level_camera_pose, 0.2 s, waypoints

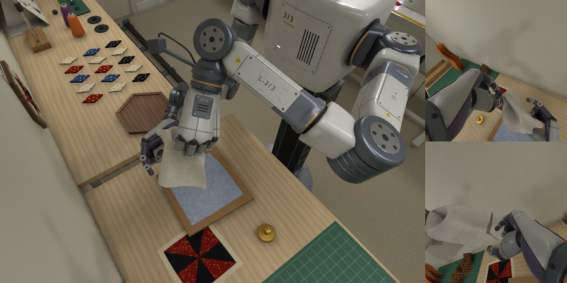R -125 611 359, 27 22 -94, -95 -10 -29, 26, tips 15 19 124, 15 75 125, 7 44 75, -10 40 66, -21 39 59. L -66 487 334, -30 95 0, 1 0 100, 0, tips 15 -32 126, 21 -49 120, 6 -44 74, -10 -40 66, -21 -39 60. Base. Camera 859, 0 81 58, 100 0 0
R469653340527522406405490471026t500500500i500500500m500500500r500500500l500500500 L484622334470595500501500600000t500500500i500500500m500500500r500500500l500500500 B500500500

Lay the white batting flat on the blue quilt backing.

R469653340527522406405490471021t500505500i500496500m500499500 Lt502494499i499505497l500499500
